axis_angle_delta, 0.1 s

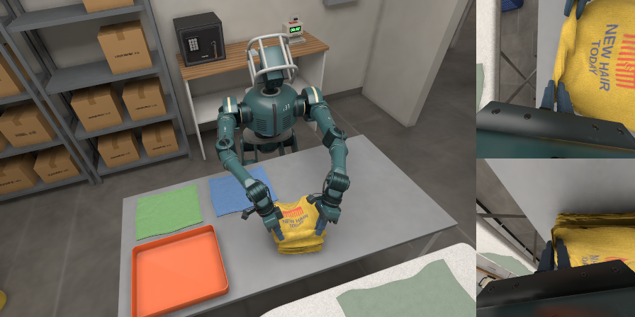R 712 -83 903, 34 35 -87, -93 0 -36, 7. L 713 60 905, 33 -35 -88, -93 0 -35, 7. Base. Camera 1255 -204 1818, -74 0 -68, 8 99 -9

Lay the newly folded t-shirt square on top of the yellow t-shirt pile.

right position: 0.0 0.0 -0.6; rotation: -0.94 0.33 -0.03 0.5; gripper: 0.7
left position: 0.0 0.0 -0.7; gripper: 0.6
base: 0.0 0.0 0.0
